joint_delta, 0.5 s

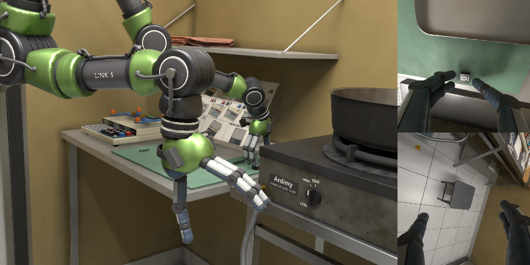R joints 35 -21 117 0 -100 0, 334 -397 150, 48 -34 -81, 66 -47 59, 126, tips 0 -75 146, 12 74 147, -12 74 147. L joints 5 23 50 -24 -44 -139, 611 300 40, -7 -5 -100, 83 55 -9, 30, tips 0 24 145, 12 -23 147, -12 -23 147. Torso joints 843. Base. Camera 185 -1006 423, 17 96 -21, 99 -16 5

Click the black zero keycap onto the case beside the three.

Rt500500500i500500500m500500500 L501516451486533518495t500497500i500504500m500505500 B500500500
